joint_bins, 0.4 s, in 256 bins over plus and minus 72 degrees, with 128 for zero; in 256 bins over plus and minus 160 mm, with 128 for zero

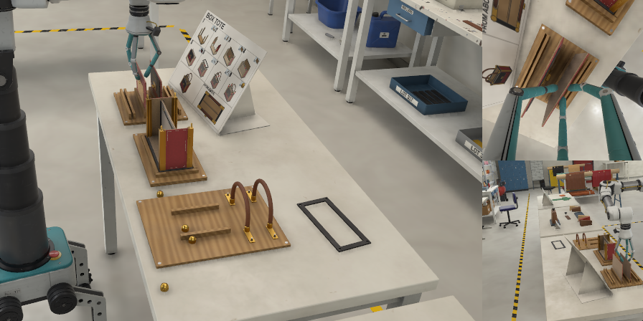R joints 92 15 -107 94 -90 73 86, 439 68 115, 0 0 -100, -99 13 0, 23, tips 0 -18 199, 16 9 199, -15 9 199. Torso joints 477. Base. Camera -89 -1647 909, 41 75 -53, 90 -43 8

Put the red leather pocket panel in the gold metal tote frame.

128 128 128 128 128 128 128 15 128 133 128 126 126 128 131 126 128 128 128 128 128
